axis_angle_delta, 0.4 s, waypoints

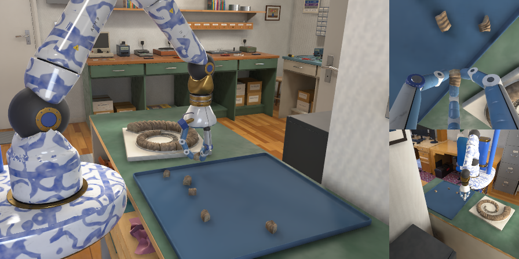R 473 128 53, 0 0 -100, -9 100 0, 20, tips 0 -18 146, 17 10 147, -15 8 146. Base. Camera 78 -716 441, 39 86 -32, 91 -41 2

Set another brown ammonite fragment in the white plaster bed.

position: 0.0 5.0 3.1; rotation: 0.02 0.00 -1.00 15.7; gripper: 0.6; thumb: 0.0 0.5 -0.2; index: -0.8 -0.7 -0.4; middle: 0.5 0.0 -0.1
base: 0.0 0.0 0.0
